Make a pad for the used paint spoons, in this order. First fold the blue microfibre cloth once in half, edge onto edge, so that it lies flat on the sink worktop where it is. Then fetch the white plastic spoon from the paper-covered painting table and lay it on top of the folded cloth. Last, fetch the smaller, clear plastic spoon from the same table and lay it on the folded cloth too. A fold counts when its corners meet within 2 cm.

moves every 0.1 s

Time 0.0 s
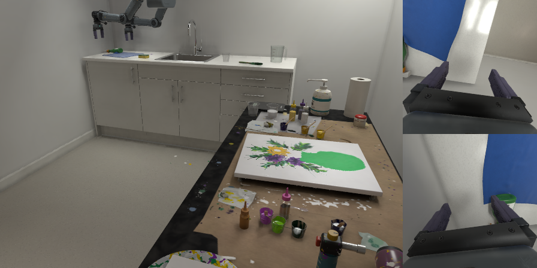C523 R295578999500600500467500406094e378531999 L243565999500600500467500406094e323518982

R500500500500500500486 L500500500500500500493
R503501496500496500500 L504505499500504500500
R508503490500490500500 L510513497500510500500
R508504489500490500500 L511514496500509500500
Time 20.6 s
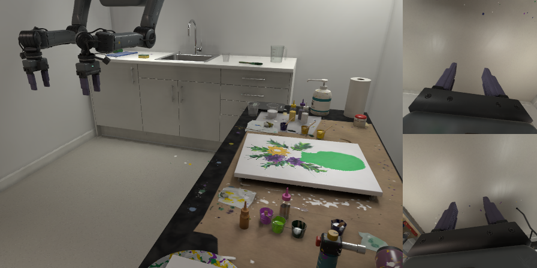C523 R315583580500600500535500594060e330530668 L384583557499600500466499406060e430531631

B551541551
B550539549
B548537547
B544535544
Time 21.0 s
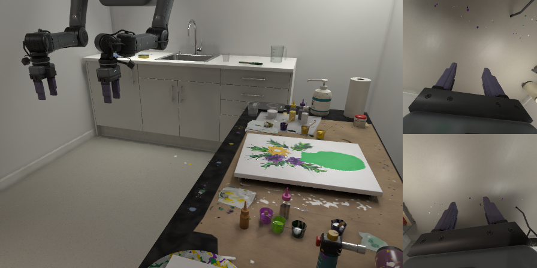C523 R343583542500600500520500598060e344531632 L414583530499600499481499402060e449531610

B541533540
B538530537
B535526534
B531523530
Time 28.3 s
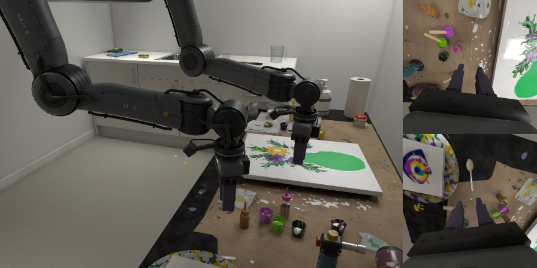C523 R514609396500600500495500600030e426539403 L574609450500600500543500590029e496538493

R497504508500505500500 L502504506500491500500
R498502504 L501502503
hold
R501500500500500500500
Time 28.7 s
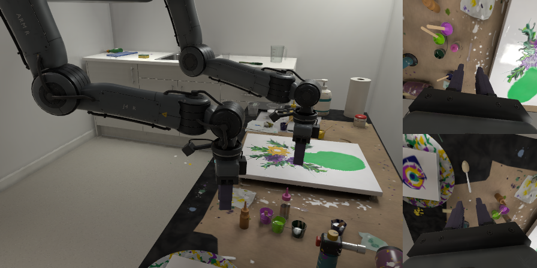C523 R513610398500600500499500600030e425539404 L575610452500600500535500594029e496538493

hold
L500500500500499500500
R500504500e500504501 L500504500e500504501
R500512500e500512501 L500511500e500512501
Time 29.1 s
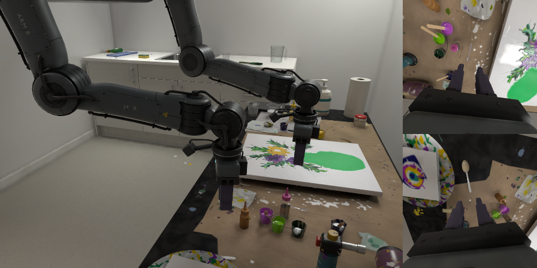C523 R514611398500600500499500600030e425540404 L575611452500600500535500594029e496538493

R499519500e499519500 L500519501e500519500
R499524500e500521500 L500524500e500521499
R500526500e501521501 L500526499e501520499
R501523500e500520501 L500523500e501520500
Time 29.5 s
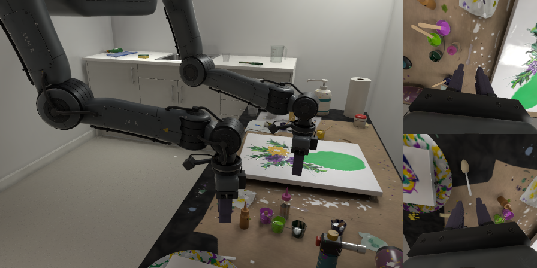C523 R514621398500600500499500600030e426548404 L575621452500600500535500594029e496547493

R500520500e500520500 L500520500e500520500
R500519500e499520500 L500520500e500520500
R500520500e499520500 L500520500e500520500
R500520500e499520500 L501519500e500520500
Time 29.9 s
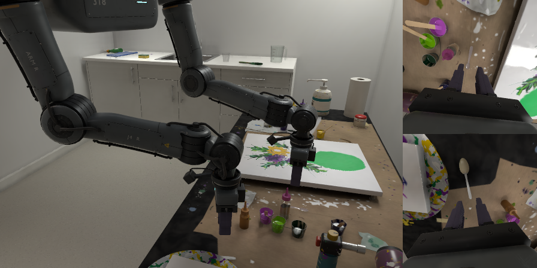C523 R514630398500600500499500600030e426557404 L575630452500600500535500594029e496556493

R500517500e499521500 L500516500e499521500
R500510500e498518499 L500511500e498518501
hold
hold
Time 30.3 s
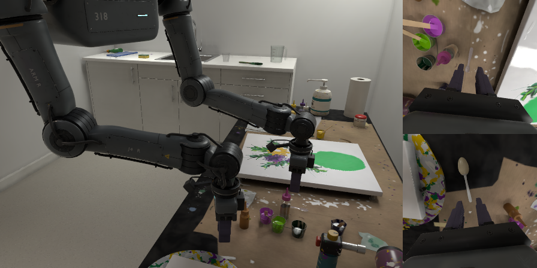C523 R513635398500600500499500600030e425564404 L575635452500600500535500594029e496563493

hold
hold
hold
R497509500 L499509501
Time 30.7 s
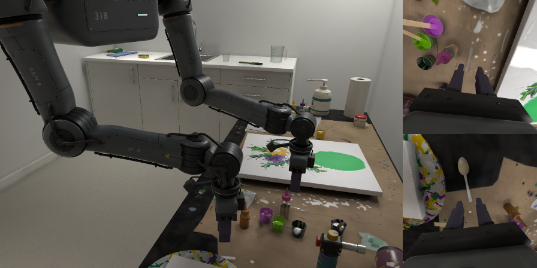C523 R514635398500600500499500600030e425564404 L575635452500600500535500594029e496563493

R495519500 L498519502501501500500
R493529500 L497529503
R495534499 L498534503
R497529499 L499529502
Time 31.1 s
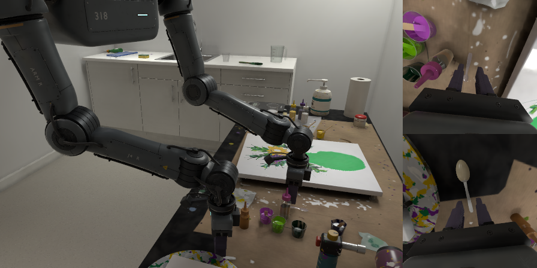C523 R511648398499600500499500600030e426564405 L574648453499600501535499594029e498562492

R500520500 L499520501
R500513500 L500513500
R500508500 L500509500
R500504500
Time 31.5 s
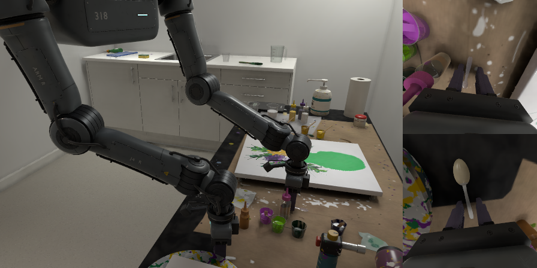C523 R511653398500600500499500600030e428563405 L574654453500600501535500594029e500561491

L500501500
R500500500
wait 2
R500501500 L500501500
R500503500 L500502500
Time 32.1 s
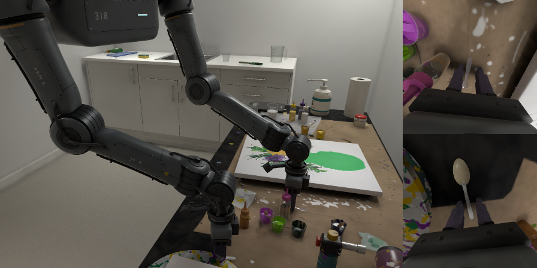C523 R511654398500600500499500600030e428563405 L574654453500600501535500594029e501561491

R500503500 L500503500
R500503500 L501503500
R500504500 L501503500
R500500500 L500500500
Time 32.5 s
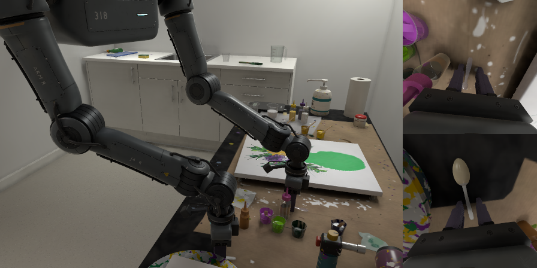C523 R511654398500600500499500600030e429563406 L574654453500600500536500593029e501561490

hold
L500500500
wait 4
R500499500500500500497 L500499500500500500497
hold
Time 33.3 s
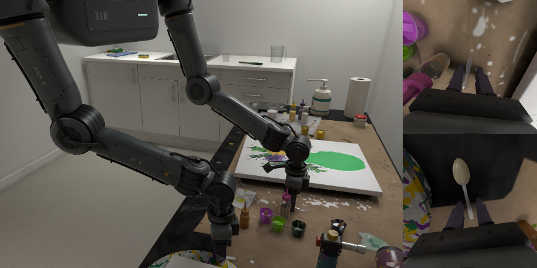C523 R511654398500600500499500600030e429563405 L574654453500600501535500594029e501561490

hold
L500500500500500500497
R500500500500500500497
R500500500500500500497 L500500500500500500497
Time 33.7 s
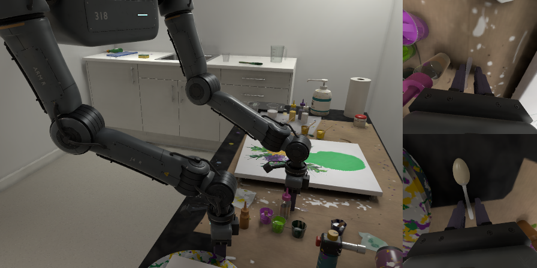C523 R511654398500600500499500600024e429563405 L574654453500600501535500594020e501561490

R500500500500500500497
R500500500500500500497 L500500500500500500497
R500500500500500500497
R500500500500500500497 L500500500500500500497
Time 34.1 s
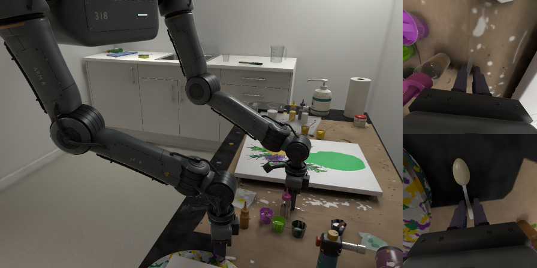C523 R511654398500600500499500600018e429563405 L574654453500600501535500594014e501561491

R500500500500500500497
R500500500500500500497 L500500500500500500497
R500500500500500500497
R500500500500500500497 L500500500500500500497
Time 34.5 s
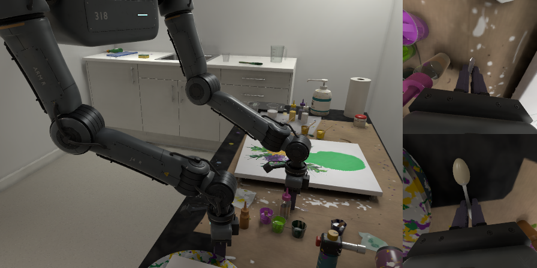C523 R511654398500600500499500600012e429563406 L574654453500600501535500594010e501561491

R500500500500500500497
R500500500500500500497
hold
R500500500500500500497
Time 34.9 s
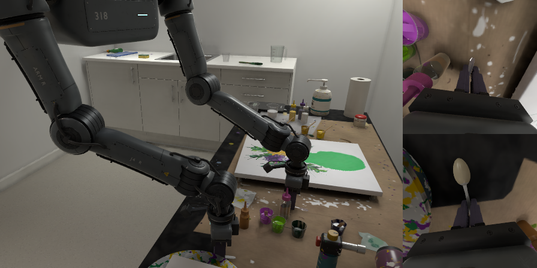C523 R511654398500600500499500600009e429563406 L574654453500600501535500594010e501561491

hold
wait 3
R500498500 L500498500
R500493500e499492500 L500493500e500492500
R500485500e500483500 L500485500e500483500
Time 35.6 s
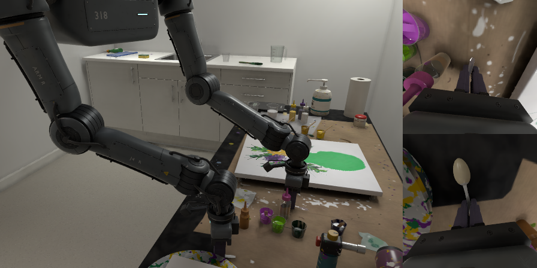C523 R511652398500600500499500600009e428562405 L574653453500600501535500594010e500560491

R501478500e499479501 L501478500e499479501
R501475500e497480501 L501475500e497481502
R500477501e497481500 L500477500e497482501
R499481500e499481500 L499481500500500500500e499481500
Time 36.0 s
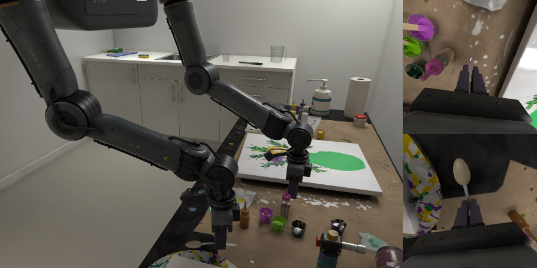C523 R511642398500600500499500600009e428553406 L574642453500600501535500594010e500551491

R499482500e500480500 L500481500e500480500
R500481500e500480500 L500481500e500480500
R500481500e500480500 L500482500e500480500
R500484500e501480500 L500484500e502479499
